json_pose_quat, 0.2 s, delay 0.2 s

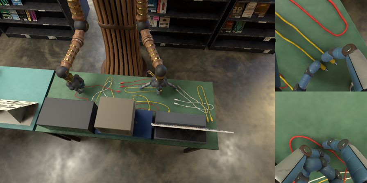R 567 -217 827, -5 13 -99, -38 92 14, 0, tips 0 17 153, 17 0 179, 0 -24 111, -18 0 179. L 501 413 810, 0 0 -100, -100 -10 0, 10, tips 0 14 163, 146 0 158, 0 -15 163, -146 0 157. Base. Camera 1104 346 2061, -41 -7 -91, -11 99 -3
{"right": {"position": [0.567, -0.217, 0.827], "rotation": [0.014, 0.195, -0.978, -0.068], "gripper": 0.000, "thumb": [0.000, 0.017, 0.153], "index": [0.017, 0.000, 0.179], "middle": [0.000, -0.024, 0.111], "ring": [-0.018, 0.000, 0.179]}, "left": {"position": [0.501, 0.413, 0.810], "rotation": [0.000, 0.741, -0.672, 0.000], "gripper": 0.010, "thumb": [0.000, 0.014, 0.163], "index": [0.146, 0.000, 0.158], "middle": [0.000, -0.015, 0.163], "ring": [-0.146, 0.000, 0.157]}, "base": [0.000, 0.000, 0.000]}

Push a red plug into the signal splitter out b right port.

{"right": {"position": [0.567, -0.216, 0.829], "thumb": [0.000, 0.019, 0.153], "middle": [0.000, -0.026, 0.113], "ring": [-0.018, 0.000, 0.178]}, "left": {"position": [0.500, 0.414, 0.809], "gripper": 0.015, "thumb": [0.000, 0.019, 0.165], "middle": [-0.001, -0.019, 0.164], "ring": [-0.146, 0.000, 0.158]}}
